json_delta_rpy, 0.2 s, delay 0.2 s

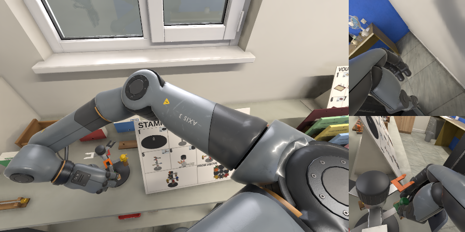R 408 51 114, 23 -30 -93, -79 -61 1, 11, tips 16 30 124, 25 59 126, 6 57 124, -14 43 56. L 378 446 262, 0 0 -100, 91 -42 0, 42, tips 16 -18 123, 26 -76 124, 6 -76 124, -13 -40 67. Base. Camera 120 -40 626, 61 -35 -72, -49 -87 0

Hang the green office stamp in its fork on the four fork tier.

{"right": {"position": {"x": 0.8, "y": -0.3, "z": -1.1}, "grip": 0.00}, "left": {"grip": 0.43}}
